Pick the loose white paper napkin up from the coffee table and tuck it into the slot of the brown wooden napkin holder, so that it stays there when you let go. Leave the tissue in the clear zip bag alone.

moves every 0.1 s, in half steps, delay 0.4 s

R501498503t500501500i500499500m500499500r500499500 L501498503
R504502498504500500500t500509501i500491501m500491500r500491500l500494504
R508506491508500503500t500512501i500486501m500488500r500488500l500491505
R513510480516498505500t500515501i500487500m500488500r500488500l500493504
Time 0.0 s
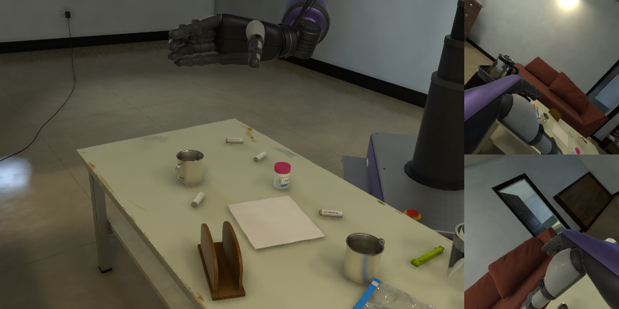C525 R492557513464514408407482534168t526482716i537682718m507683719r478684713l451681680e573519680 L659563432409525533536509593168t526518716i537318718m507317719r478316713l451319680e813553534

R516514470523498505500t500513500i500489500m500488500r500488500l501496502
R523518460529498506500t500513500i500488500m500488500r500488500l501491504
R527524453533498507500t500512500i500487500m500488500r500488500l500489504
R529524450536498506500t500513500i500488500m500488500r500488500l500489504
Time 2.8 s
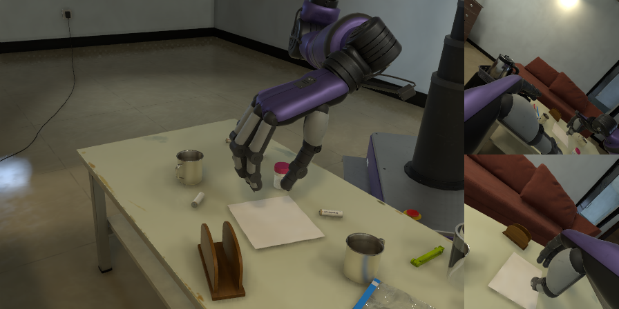C525 R525613453487599497406487468049t526545718i537620720m507620719r478621713l452625691e562565589 L659563432409525533536509593168t526518716i537318718m507317719r478316713l451319680e814553534

hold
hold
hold
hold
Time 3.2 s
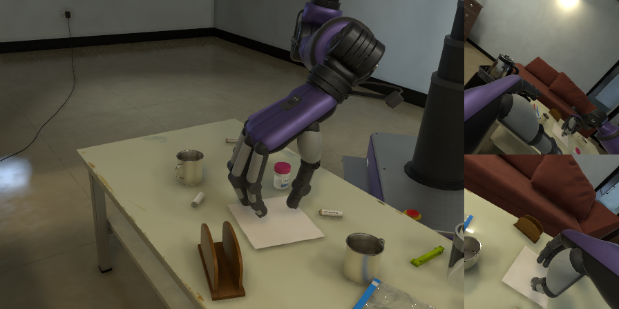C525 R527621449501600501406501467049t526544718i537620720m507620719r478621713l452625691e562565583 L659563432409525533536509593168t526518716i537318718m507317719r478316713l451319680e814553534

hold
hold
R500498504
hold
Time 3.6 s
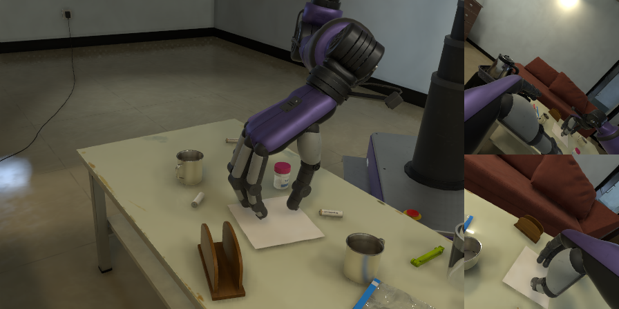C525 R527621449500600500406500467049t526544718i537620720m507620719r478621713l452625691e563565584 L659563432409525533537509593168t526518716i537318718m507317719r478316713l451319680e814553534

R499496502
hold
hold
R501500503
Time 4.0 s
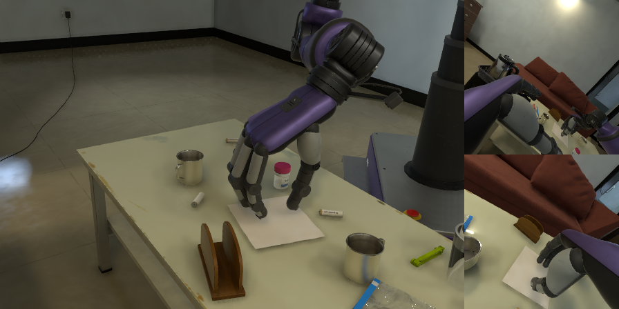C525 R527621450500600500406500467049t526544718i537620720m507620719r478621713l452625691e563565585 L659563432409525533537509593168t526518716i537318718m507317719r478316713l451319680e814553534

R499504502
R497508501501500498500
R497510501
R497510501
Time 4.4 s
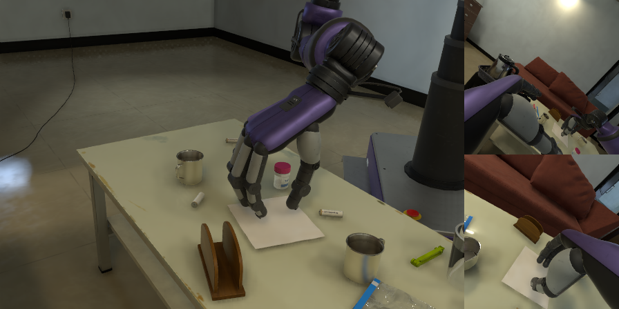C525 R527620449500600500406500467049t526544718i537620720m507620719r478621713l452625691e563565585 L659563432409525533537509593168t526518716i537318718m507317719r478316713l451319680e814553534

R497510501
R497508501
R500508500
R500508500
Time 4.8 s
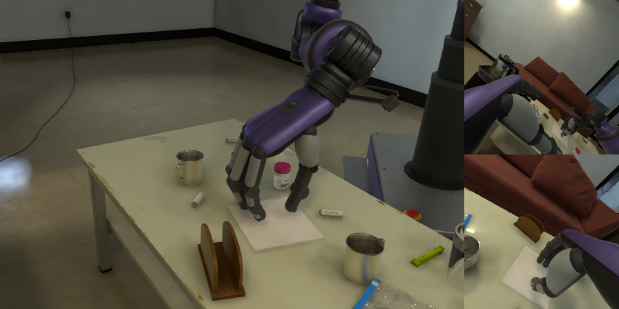C525 R526623449501600500406501467049t526544718i537620720m507620719r478621713l452625691e562565584 L659563432409525533537509593168t526518716i537318718m507317719r478316713l451319680e814553534

R502510501
R501510503
R501498503
hold
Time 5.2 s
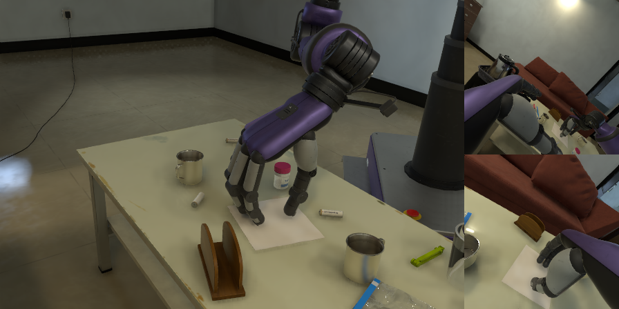C525 R526625449501600500406501467049t526544718i537620720m507620719r478621713l452625691e562565584 L659563432409525533537509593168t526518716i537318718m507317719r478316713l451319680e814553534

Ri500501500
hold
hold
hold
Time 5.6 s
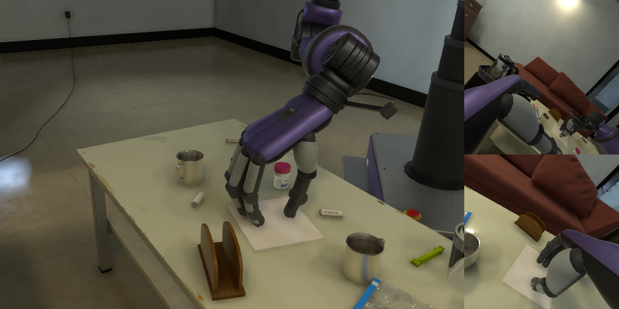C525 R526625449500600500406500467049t526544718i537620719m507620719r478621713l452625691e563565585 L659563432409525533537509593168t526518716i537318718m507317719r478316713l451319680e814553534

R502502501
R502504501
R501504503
R501504503
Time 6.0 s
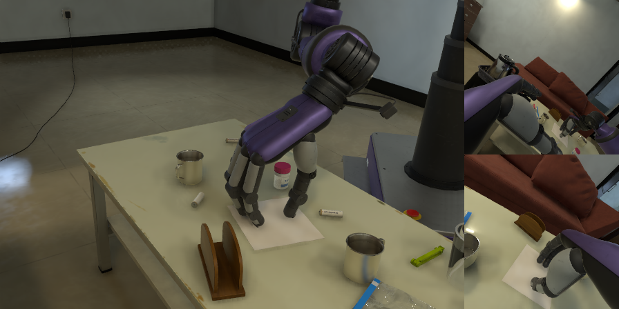C525 R526625449500600500406500467050t526544718i537620719m507620719r478621713l452625691e563565585 L659563432409525533537509593168t526518716i537318718m507317719r478316713l451319680e814553534

hold
hold
Ri502494501m499494501r497494501l498494501
Rt501510501
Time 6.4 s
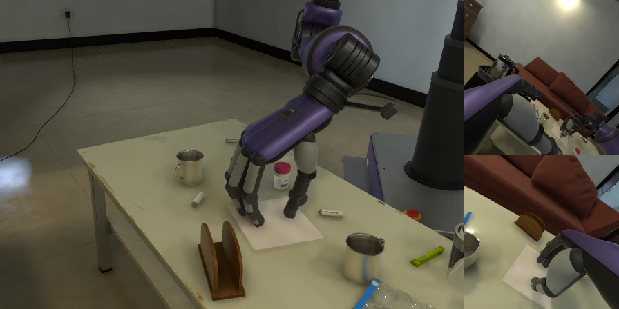C525 R526626449500600500406500467049t526544718i537620719m507620719r478621713l452625691e563565585 L659563432409525533537509593168t526518716i537318718m507317719r478316713l451319680e814553534

Rt500509501m499494501r498494501l498494501
Ri500494500m500494501r500495501l499493500
Ri500494500m500494501r501495501l499492500
Ri500494500m500494501r501495501l500492500
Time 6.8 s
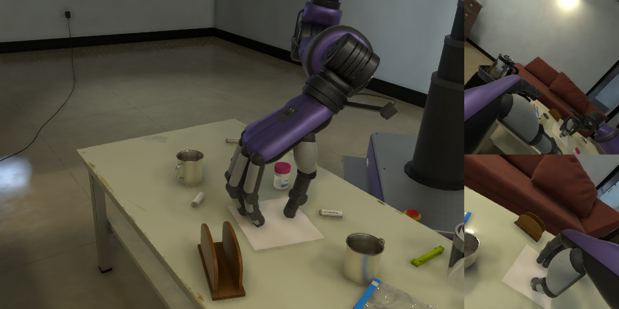C525 R525625449500600500406500467043t526546718i538615720m506615720r476616714l450620692e563565585 L659563432409525533537509593168t526518716i537318718m507317719r478316713l451319680e814553534

Ri499493499m500494501r501494500l500493500
Ri499492498m500494500r501493499l501493500
Ri499491498m501493499r501492499l502493499
Ri500492498m501493499r501492499l503493499
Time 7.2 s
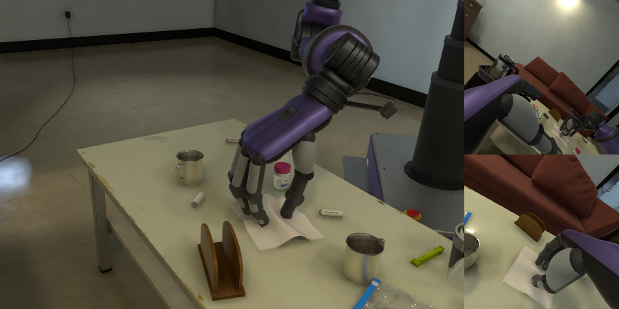C525 R526625449500600500406500467029t526552719i538608720m506607720r476610715l449611692e563565585 L659563432409525533537509593168t526518716i537318718m507317719r478316713l451319680e813553534

Ri500492498r501493499
Ri499492498
Ri499492498
Rt501510500i499494498
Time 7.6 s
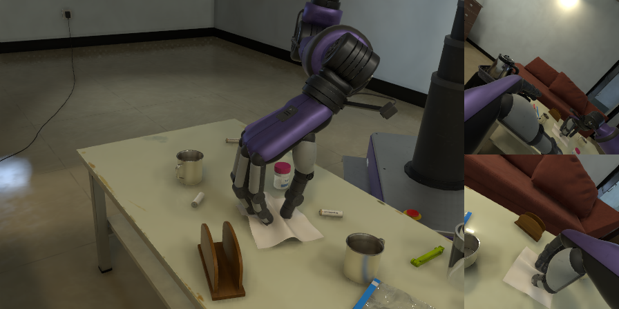C525 R526625449501600500406501467019t526553718i537598718m507598720r477601714l451602691e563565585 L659563432409525533537509593168t526518716i537318718m507317719r478316713l451319680e814553534

Rt500509501
hold
Rt500504500
hold
